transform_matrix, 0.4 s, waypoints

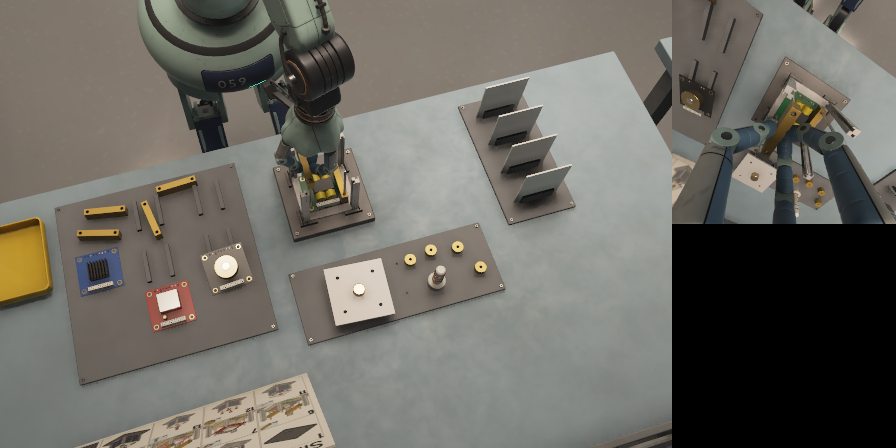R 381 60 123, 1 -9 -100, -1 100 -9, 7, tips 0 -18 147, 6 5 145, -7 5 145. Base. Camera 934 -64 1136, -39 12 -91, 29 96 0
matrix: -1.000 -0.008 0.008 0.381 -0.009 0.996 -0.088 0.060 -0.008 -0.088 -0.996 0.123; gripper: 0.007; thumb: 0.000 -0.018 0.147; index: 0.006 0.005 0.145; middle: -0.007 0.005 0.145
base: 0.000 0.000 0.000

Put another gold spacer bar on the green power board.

matrix: -1.000 -0.009 0.001 0.380 -0.009 0.996 -0.088 0.058 0.000 -0.088 -0.996 0.077; gripper: 0.000; thumb: 0.000 -0.005 0.141; index: 0.003 -0.005 0.141; middle: -0.005 -0.004 0.142
